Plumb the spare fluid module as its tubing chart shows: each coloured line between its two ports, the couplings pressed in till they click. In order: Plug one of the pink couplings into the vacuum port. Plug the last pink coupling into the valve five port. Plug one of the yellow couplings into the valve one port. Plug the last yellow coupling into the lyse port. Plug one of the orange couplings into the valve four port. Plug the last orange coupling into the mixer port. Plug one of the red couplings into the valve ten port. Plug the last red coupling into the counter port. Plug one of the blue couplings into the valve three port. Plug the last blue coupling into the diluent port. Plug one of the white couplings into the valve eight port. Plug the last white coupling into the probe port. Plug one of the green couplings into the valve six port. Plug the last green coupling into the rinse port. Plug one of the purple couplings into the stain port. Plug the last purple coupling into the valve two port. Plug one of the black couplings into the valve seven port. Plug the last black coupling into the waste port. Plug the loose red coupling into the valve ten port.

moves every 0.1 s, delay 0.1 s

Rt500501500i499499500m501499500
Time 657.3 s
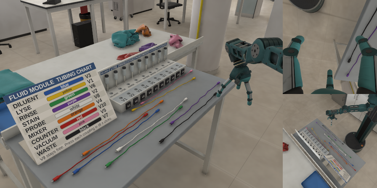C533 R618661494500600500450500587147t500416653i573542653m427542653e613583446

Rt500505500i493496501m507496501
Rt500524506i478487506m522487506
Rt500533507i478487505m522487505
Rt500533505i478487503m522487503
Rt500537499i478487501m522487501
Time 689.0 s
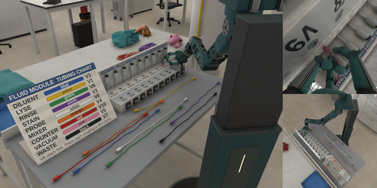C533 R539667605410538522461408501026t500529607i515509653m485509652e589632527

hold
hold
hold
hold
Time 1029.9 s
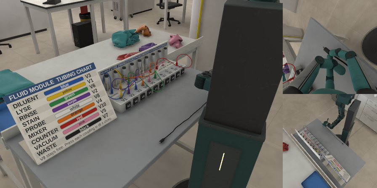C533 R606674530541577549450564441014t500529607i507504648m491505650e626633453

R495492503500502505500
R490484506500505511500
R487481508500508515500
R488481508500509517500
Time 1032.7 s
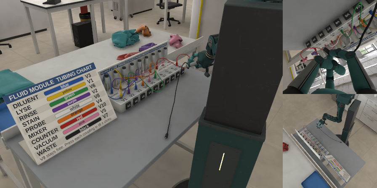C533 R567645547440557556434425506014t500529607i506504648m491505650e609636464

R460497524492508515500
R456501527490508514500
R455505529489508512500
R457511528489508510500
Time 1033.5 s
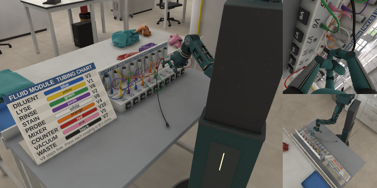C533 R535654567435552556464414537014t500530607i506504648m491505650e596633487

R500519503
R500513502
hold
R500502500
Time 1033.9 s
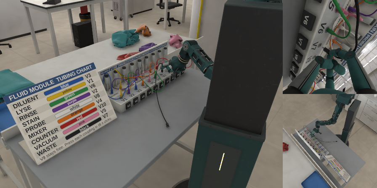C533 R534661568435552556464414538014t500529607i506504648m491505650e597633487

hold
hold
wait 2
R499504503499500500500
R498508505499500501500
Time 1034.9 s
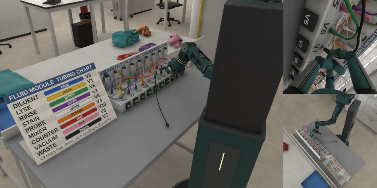C533 R533664571435552555465415538014t500529607i506504648m491505650e596632488

R500504502
R501504499
R501504498
R500503499
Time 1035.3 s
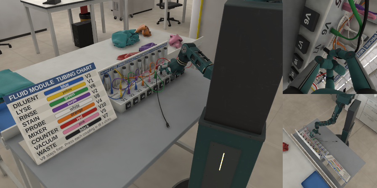C533 R533666571435551556465414538014t500530607i506504648m491505650e596632489

hold
hold
R501505500
R501508499
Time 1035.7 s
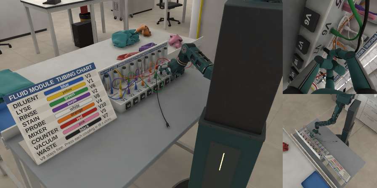C533 R533666571435551556465414538014t500529607i506504648m491505650e596632489

R502511499t500500499
R502513498t500500498
R502512499
hold
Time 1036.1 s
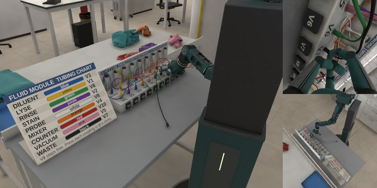C533 R533667571434550556466414537015t500530605i507504648m491505650e596632488

R501507500
R500504500
hold
hold
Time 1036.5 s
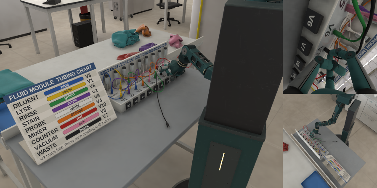C533 R534667571434551556466414538015t500530605i507504648m491505650e596632488

hold
R500500500
R500497500
hold
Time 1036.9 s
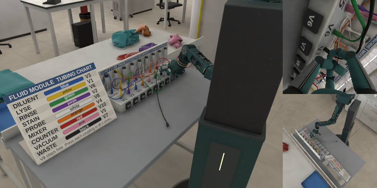C533 R534667571435551556465414538014t500529605i507504648m491505649e596632488

hold
hold
R500498500t500500501i504502500m496503499
Ri509505499m491505499
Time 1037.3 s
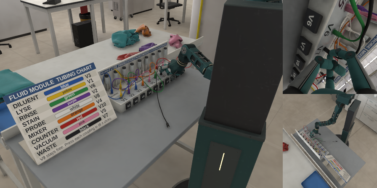C533 R534667571435552555465415539014t500530605i506504648m491505649e596632488

Rt500500502m491505499
Rt500500501i510506499m490506499
Ri506503503m496502502
Ri502501504m501500503
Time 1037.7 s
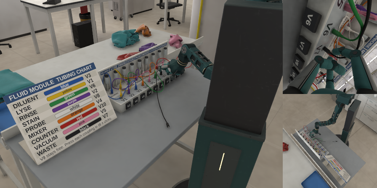C533 R533666571435552556465414538029t500530607i516509647m482511648e596632489

Rt500500499i497498503m504497503
Rt500500498i498499503m503498502
hold
Rm501500501
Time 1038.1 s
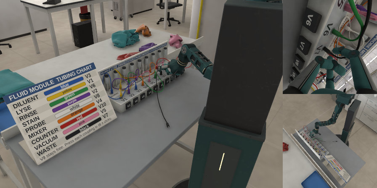C533 R533667571435552555465415538027t500530605i516509652m484509652e596632489

Rt500500501
hold
R501499499
R508493493t500500501
R517485486
R524475479
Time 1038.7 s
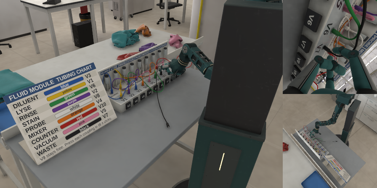C533 R536665569435552555465415538027t500530606i516509652m484509652e597633487

R527466474499500501500
R522462469498503504500
R513464464497506507500
R503471457495509510500
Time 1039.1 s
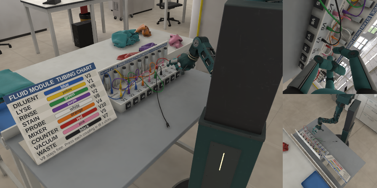C533 R545651558435550557469414541027t500530606i516509652m484509652e602635479

R497478452492510512500
R495487450489511512500
R495494451487511510500
R496503455485510507500
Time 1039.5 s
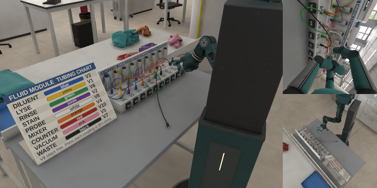C533 R545642538436548561490417555027t500530606i516509652m484509652e608636467

R496509458483509505500
R494514463482507504500
R493515467482506502500
R493517470481506501500
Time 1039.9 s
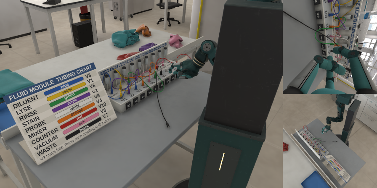C533 R543647520440558556504432574027t500530606i516509652m484509652e614636459

R493517471481506500500
R493516473481506499500
R493516475481505499500
R493515476481505499500
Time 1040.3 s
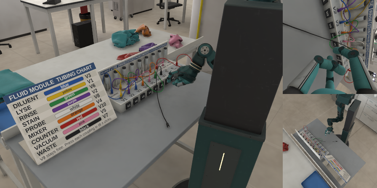C533 R540654508446572544511455588027t500530606i516509652m484509652e616635459

R493515477481505498500
R493513479481504497500
R494512481481504497500
R494512482481504497500
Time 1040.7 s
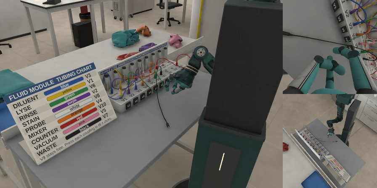C533 R537660498451583526517480597027t500530606i516509652m484509652e614636460

R495512482480503497500
R495510483480503496500
R495509484481503496500
R496509485481503496500
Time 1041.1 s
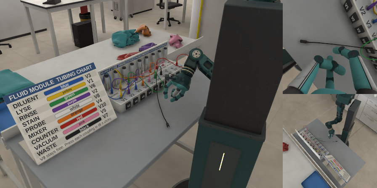C533 R535665490457590503522507597027t500530606i516509652m484509652e611636463

R497508486481503496500
R497507487481502496500
R497506488481502495500
R498506488481502495500
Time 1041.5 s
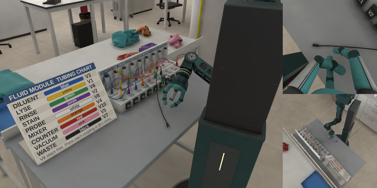C533 R534669483462590480527532591027t500530606i516509652m484509652e608636466

R498506488481502495500
R499506489481502496500
R499507489482502496500
R499510488484502496500
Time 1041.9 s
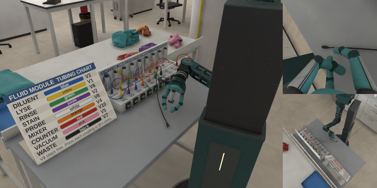C533 R533671478467584456532554578027t500530606i516509652m484509652e605636469

R500513488487501496500
R501514490492501498500
R501513492496500499500
R501508495
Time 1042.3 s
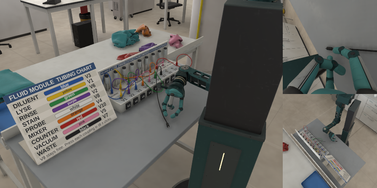C533 R533676473470577444536564568027t500530606i516509652m484509652e603636471

R500503499
hold
hold
R497503498500495500500
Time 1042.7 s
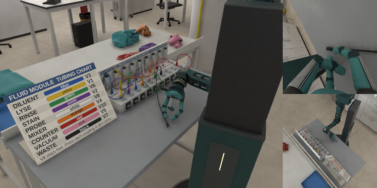C533 R533678472470577443536564568027t500530606i516509652m484509652e603636471

R494506495500490500500
R493508494501487501500
R494509495501488501500
R497509496500493500500
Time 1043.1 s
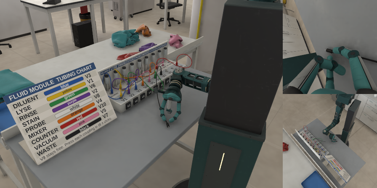C533 R531680470478577440526564572027t500530606i516509652m484509652e599635474

R499509496
R501509498
R501508499
R501507500i501500502m499501502
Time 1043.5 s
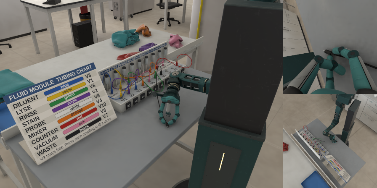C533 R531683469480576439522565573024t500530606i514508651m486508651e596634476

R500506500i503502503m496502503
Ri505503505m493504505
R500506499i508505505m490506505
Ri511507506m487507506
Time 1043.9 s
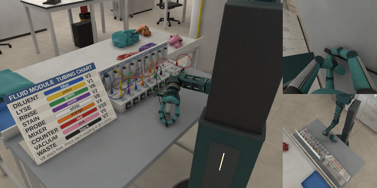C533 R531684469480576439522565573021t500530607i512507651m488507651e595634477

Ri484491490m516491491
Ri482489488m518489488
hold
Ri488493492m512494492
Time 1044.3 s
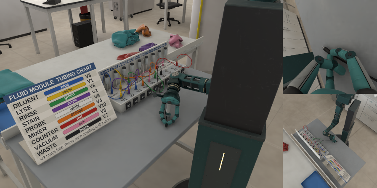C533 R531684469480576439523564573015t500530606i508505649m492505649e595634477

Ri490495494m510495494
Ri490495494
Rt500500499i491495495
hold
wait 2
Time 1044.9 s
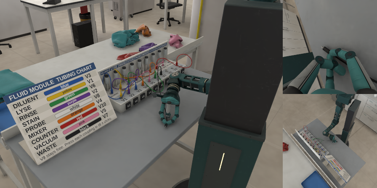C533 R531685469480577439523564573013t500530606i507504648m493504648e595634477

R500492499
R500481500
R500473502
R500473503
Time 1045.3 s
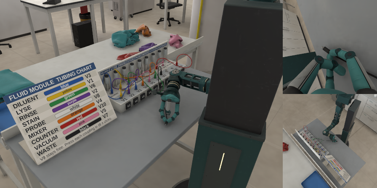C533 R531679469480577439523564573013t500530605i507504649m493504649e596635476

R500482502
hold
hold
hold
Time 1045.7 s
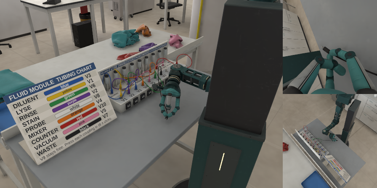C533 R531673470480577439523564573013t500530606i507504649m493504649e597635476

hold
R499494504505501502500
R498487507511503504500
R497484510515505505500
R498483511516505506500
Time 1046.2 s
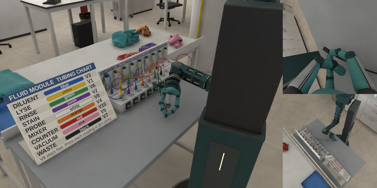C533 R530671471477580445523559577013t500530605i507504649m493504649e598635474

R499483513516505507500
R499483515517505507500
R500484517517504506500
R501484517517503506500
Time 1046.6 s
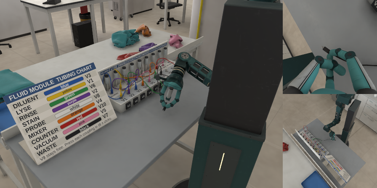C533 R529664478466588468524541588013t500530606i507504649m493504649e602636471

R502485518518503506500
R503485520518503506500
R504486522518503505500
R504486523518503505500
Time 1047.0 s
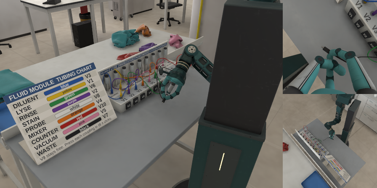C533 R529657486457590493526520595013t500530605i507504649m493504649e605636468

R504487524518503505500
R505486526518502505500
R505486528518502505500
R506486530519502504500
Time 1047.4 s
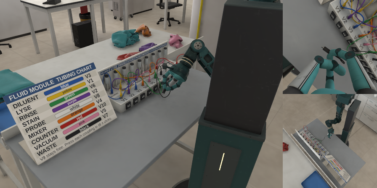C533 R531651497451585518529496596013t500530605i507504649m493504649e607636467

R506485532519501504500
R506485535519500503500
R505486539519500502500
R505486543519500501500
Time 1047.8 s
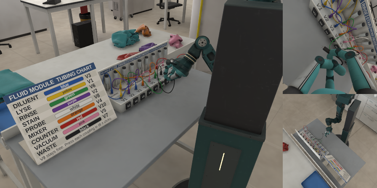C533 R534645512446574540531473591013t500530606i507504649m493504649e608636466

R505487547519500500500
R505488550518499499500
R506491551517498498500
R507494553516497496500
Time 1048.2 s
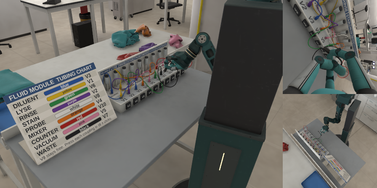C533 R536639532445560558530450581013t500530605i507504649m493504649e604636471

R508496553514497494500
R508497553513497494500
R509498552513496493500
R510499552512496492500
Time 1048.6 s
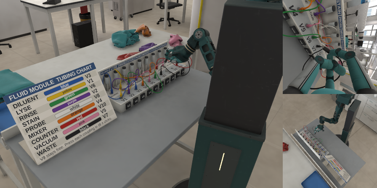C533 R539637554446551567522432570013t500530606i507504649m493504649e600634481

R511500552511496492500
R511501552511496491500
R512502552510495491500
R512503552510495491500
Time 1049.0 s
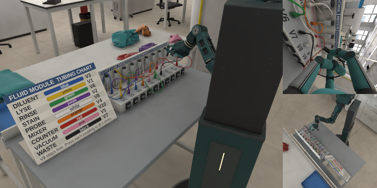C533 R543637577447545571509419558014t500530605i507504649m493504649e597631494

R513504552510495490500
R512507550509496490500
R511514545508496491500
R508523538507497493500
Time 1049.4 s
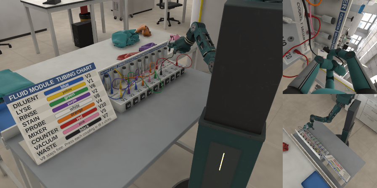C533 R549638599447543573493412546014t500530605i507504649m493504649e596625507

R504534526505498495500
R500541513
R498537505
R498528502
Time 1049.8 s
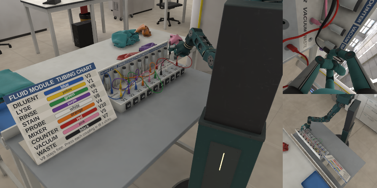C533 R551651611447541574484409539013t500530606i507504649m493504649e596621512

R498518501
R499512501
R499506501
R500502500
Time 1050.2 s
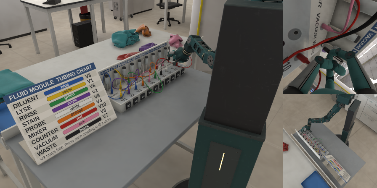C533 R551660612447541574485409539014t500530605i507504649m493504649e595621512

hold
hold
R501503501501500497500
R503507502501500494500
